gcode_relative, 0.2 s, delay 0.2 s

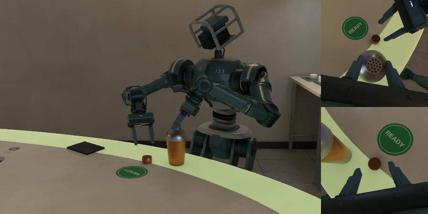R 588 -42 1007, 31 45 -84, 83 -56 1, 63. L 541 89 1088, 27 -48 -84, -87 -49 0, 50. Base. Camera 1757 948 1516, -77 -59 -23, -61 80 -2

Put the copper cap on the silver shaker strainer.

T1 G91 G1 X2.0 Y4.5 Z-7.9
T2 G91 G1 X-1.5 Y2.5 Z9.2 A0.0 B0.0 C0.0 S57.6
